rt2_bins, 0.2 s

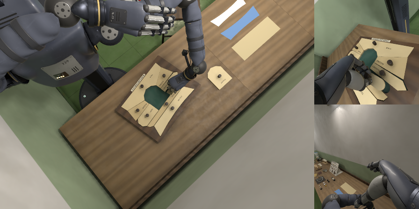R 210 352 699, -25 73 -64, 79 54 30, 96, tips 15 -12 123, 21 106 124, 4 106 125, -13 107 122, -28 104 102. L 290 436 81, -1 0 -100, -2 100 0, 10, tips 15 -35 124, 22 -60 125, 3 -60 126, -13 -54 122, -28 -56 109. Camera 524 212 1181, -15 8 -99, 43 91 1

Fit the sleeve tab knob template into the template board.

0 128 128 128 128 128 128 0 128 128 128 128 128 128 128 128 128 128 128 128 128 128 128 126 127 121 128 128 115 255 128 128 128 128 128 128 128 128 128 128 128 128 128 128 128
